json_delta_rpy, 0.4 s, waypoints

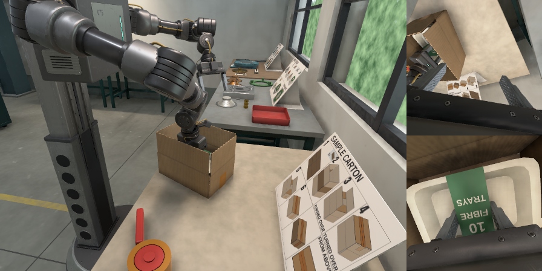R 445 -65 76, 10 18 -98, 86 -51 0, 60. L 494 184 302, 27 -38 -88, 82 57 0, 109. Base. Camera 571 -858 589, -11 89 -45, 99 13 2

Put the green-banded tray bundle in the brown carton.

{"right": {"position": {"x": 0.0, "y": 0.0, "z": -10.0}, "rotation": {"roll": -0.3, "pitch": -0.2, "yaw": 0.4}, "grip": 0.75}, "left": {"position": {"x": 0.5, "y": -0.8, "z": -0.1}, "rotation": {"roll": 0.2, "pitch": 0.0, "yaw": -0.2}}, "base": {"forward": 0.1, "left": 0.0, "turn_left": 0.0}}
